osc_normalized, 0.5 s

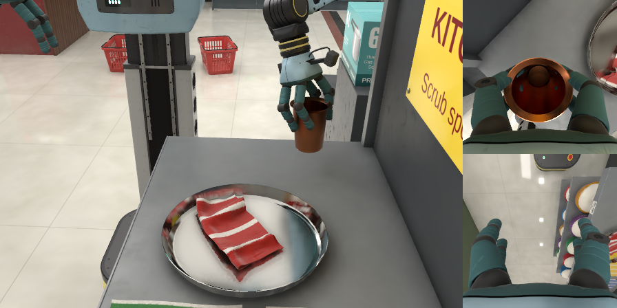R 423 -160 260, 0 0 -100, 0 100 0, 112, tips 19 -66 131, 19 66 131, -19 66 131, -19 -66 131. L 430 425 116, 25 28 -93, 74 -67 0, 45, tips 19 30 131, 19 -31 131, -19 -37 131, -19 35 131. Camera 1264 315 507, -87 -5 -50, -6 100 0

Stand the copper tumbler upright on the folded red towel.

[-0.003, 0.001, 0.001, 0.000, 0.000, 0.000, -1.00, 0.000, 0.000, 0.000, 0.000, 0.000, 0.000, 0.000, 0.000, 0.000, 0.000, 0.000, 0.000, 0.227, -0.129, 0.000, 0.000, 0.000, 0.000, 0.47, 0.000, 0.000, 0.000, 0.000, 0.000, 0.000, 0.000, 0.000, 0.000, 0.000, 0.000, 0.000]
